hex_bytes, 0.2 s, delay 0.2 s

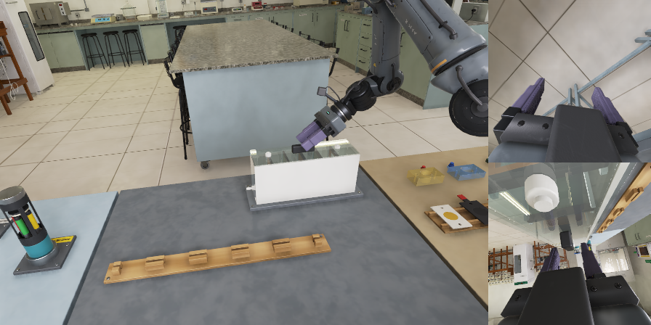R 156 424 831, -79 61 -10, 12 0 -99, 44. L 219 604 -22, 0 100 0, -70 0 71, 94. Base. Camera 1415, -3 50 86, 100 7 0

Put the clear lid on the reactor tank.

6CF6D782D800800800897800800800800800800000800800800
